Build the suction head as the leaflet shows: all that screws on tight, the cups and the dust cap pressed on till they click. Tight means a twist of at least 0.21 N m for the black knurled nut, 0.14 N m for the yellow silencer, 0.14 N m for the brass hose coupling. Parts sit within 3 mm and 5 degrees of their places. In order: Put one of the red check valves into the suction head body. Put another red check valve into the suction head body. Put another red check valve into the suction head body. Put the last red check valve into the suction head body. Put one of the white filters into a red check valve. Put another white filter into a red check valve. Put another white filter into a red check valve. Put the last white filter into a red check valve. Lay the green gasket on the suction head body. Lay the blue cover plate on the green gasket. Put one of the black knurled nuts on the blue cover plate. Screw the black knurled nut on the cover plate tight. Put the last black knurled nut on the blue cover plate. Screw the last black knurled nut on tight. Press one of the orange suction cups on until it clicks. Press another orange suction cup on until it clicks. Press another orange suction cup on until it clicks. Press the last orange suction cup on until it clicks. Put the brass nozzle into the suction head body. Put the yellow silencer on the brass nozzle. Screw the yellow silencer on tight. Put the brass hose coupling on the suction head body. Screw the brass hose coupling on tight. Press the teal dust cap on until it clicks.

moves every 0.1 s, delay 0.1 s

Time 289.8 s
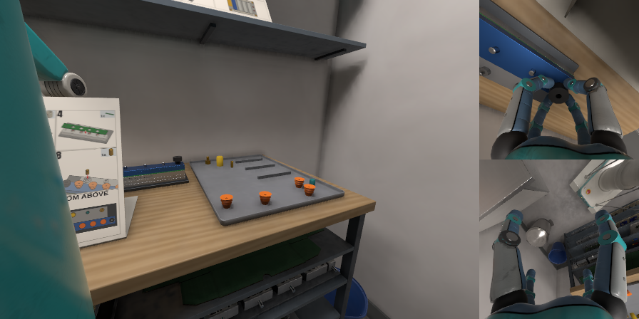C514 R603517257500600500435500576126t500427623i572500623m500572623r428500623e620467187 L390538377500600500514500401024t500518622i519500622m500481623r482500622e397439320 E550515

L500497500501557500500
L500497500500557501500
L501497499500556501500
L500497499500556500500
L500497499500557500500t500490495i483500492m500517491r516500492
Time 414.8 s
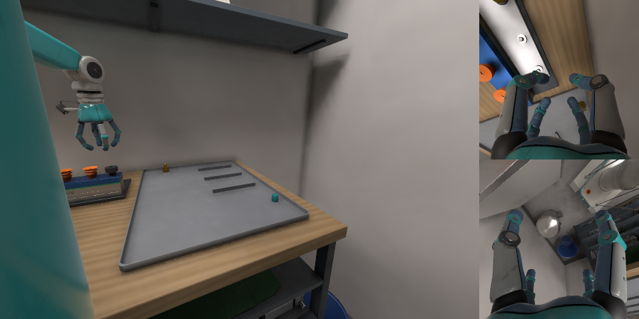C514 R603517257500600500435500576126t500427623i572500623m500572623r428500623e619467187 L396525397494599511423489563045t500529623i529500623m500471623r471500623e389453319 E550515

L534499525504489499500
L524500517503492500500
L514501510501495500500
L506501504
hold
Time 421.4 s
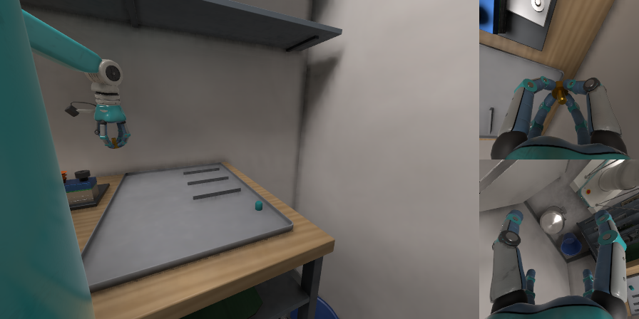C514 R603517257500600500435500576126t500427623i572500623m500572623r428500623e619467187 L398525399488599511401488493019t500517621i516500621m500484621r483500622e393453324 E550515

L470498470499483500500m502515492r517499491
L475499466499484501500m502515492r517499491
L484501467499486501500t500493497i492499496m502509496r510499495
L491506470499486500500i492499496m502509496r510499495
L496517476499486500500i492499496m502509496r511499495
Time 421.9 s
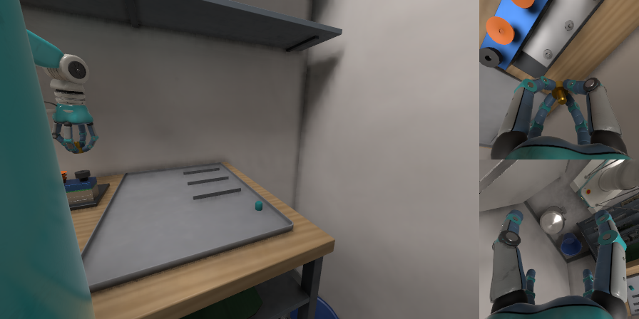C514 R603517257500600500435500576126t500427623i572500623m500572623r428500623e619467187 L383526382485599505408488464020t500517621i516500621m500484621r483500622e386450311 E550515

L498527483499487501500i491499496m502510495r511499495
L500524491499490501500i491499496m502510495r511499495e501503504
L500516496500493500500i491499496m503510495r511499495e501504505
L500507499500496500500i491499496m503510495r510499495e500504503
Li491499496m503510495r510499495e500501501
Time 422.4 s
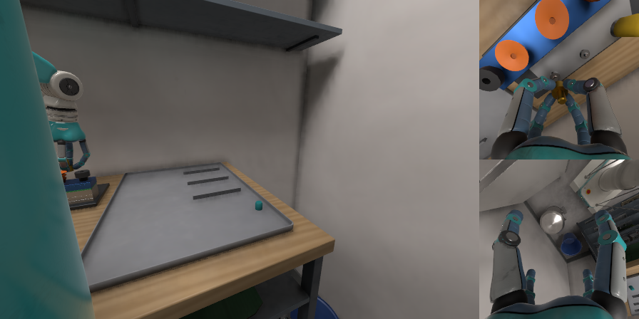C514 R603517257500600500435500576126t500427623i572500623m500572623r428500623e619467187 L382537374484599500417487445020t500517622i516500621m500484621r483500622e385450310 E550515

Li491499496m503510495r510499495
Li491499496m503510495r510499495
Li491499496m503510495r510499495
Li491499496m503510495r510499495
L500499500i491499496m503510495r510499496
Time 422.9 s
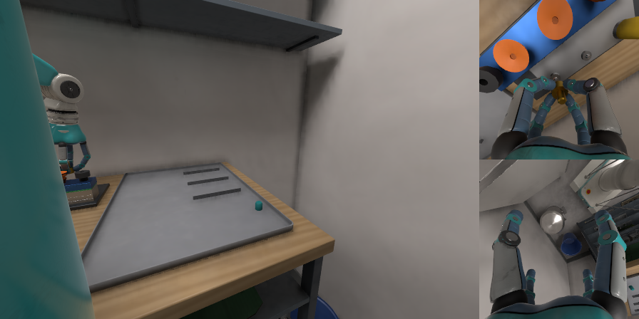C514 R603517257500600500435500576126t500427623i572500623m500572623r428500623e619467187 L382538374483599500418486444020t500517622i516500621m500484621r483500622e385451310 E550515

Li491499496m503510495r510499496
Li491499496m503510495r510499496
L500498500i491499496m503510495r510499495
Li491499496m503510495r510499495
Li491499496m503510495r510499495
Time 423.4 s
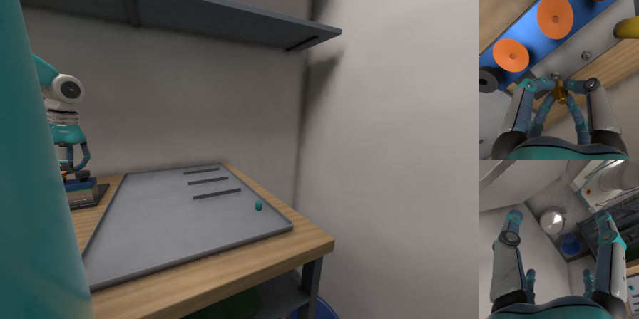C514 R603517257500600500435500576126t500427623i572500623m500572623r428500623e619467187 L382538374483599500418486444020t500517622i516500621m500484621r483500622e385451311 E550515

L500502500t501492496i491499496m503510495r510499496
L500509501i491499496m503510495r510499496
L500512501i491499496m503510495r510499496
L500511500i491499496m503510495r510499495
L501509500i491499496m503510495r510499495
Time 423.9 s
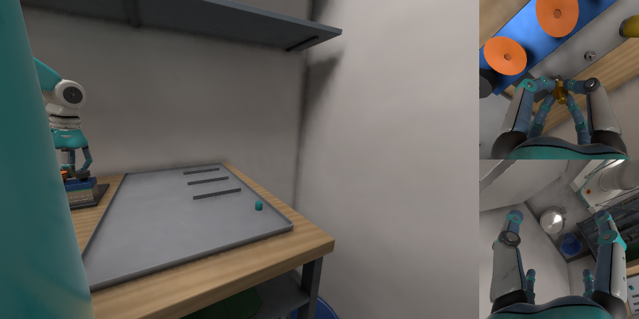C514 R603517257500600500435500576126t500427623i572500623m500572623r428500623e619467187 L382542375483599500418486444020t500517622i516500621m500484621r483500622e386451313 E550515

L500508499i491499496m504510495r510499495
L499505499i491499496m504510495r510499496
Li491499496m504509496r509499496
L500501500t501490495i489499495m504511495r511499495
Lt501489494i487499493m504513493r514499493
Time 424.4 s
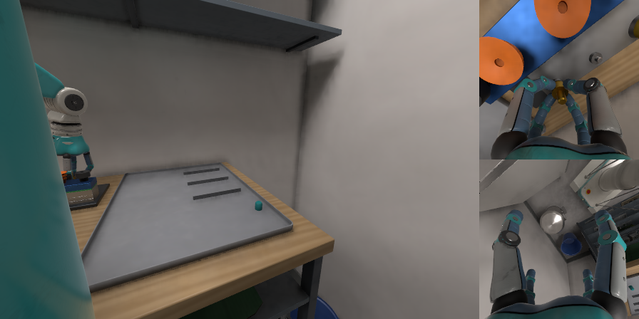C514 R603517257500600500435500576126t500427623i572500623m500572623r428500623e619467187 L382545375483599500418486444020t500518622i516500621m500484621r483500622e387452315 E550515

Lt501487493i485499492m504515492r516499492
L500501500500511500500t501488493i485499492m504515492r516499492
L500501500500530500500i486499493m504514493r515499493
L500501499500544500500i486499493m504514493r515499493
L500501500500549500500t501488494i486499493m504514493r515499493e496497489
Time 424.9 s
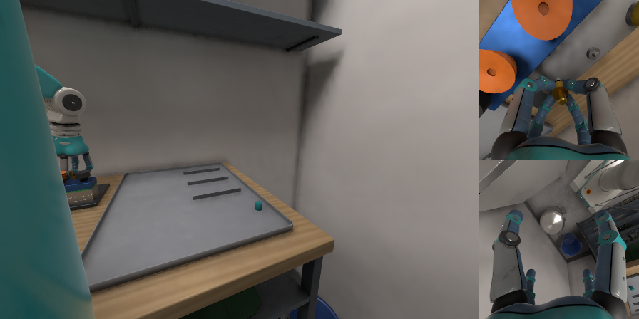C514 R603517257500600500435500576126t500427623i572500623m500572623r428500623e619467187 L382545375484599503409486462019t500517621i516500621m500485620r483500621e386452313 E550515

L500501500500549500500t501488494i486499493m504514493r515499493e499494493
L500501500500549500500t501488494i485499493m504514493r515499493e500493495
L500501500500549500500t501487494i485499493m504514493r515499493e500495496
L499501500500549500500t501487493i485499492m505514493r515499492e498500495
L500501500500538500500t501487493i485499492m505514493r515499492
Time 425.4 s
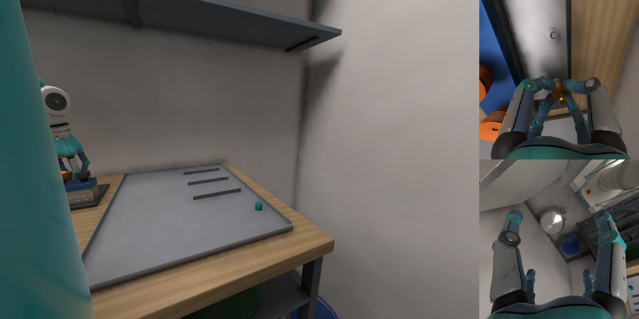C514 R603517257500600500435500576126t500427623i572500623m500572623r428500623e619467187 L382545374493599515414487549019t500517621i516500621m500485620r483500621e385449309 E550515

L500501501500519500500t501488493i485499492m505514493r515499492
Lt501487493i485499492m505514493r514499493
Lt501488494i485499493m505514493r514499493
Lt501488494i485499493m505514493r514499493
Lt500494497i492499497m503508497r507499497
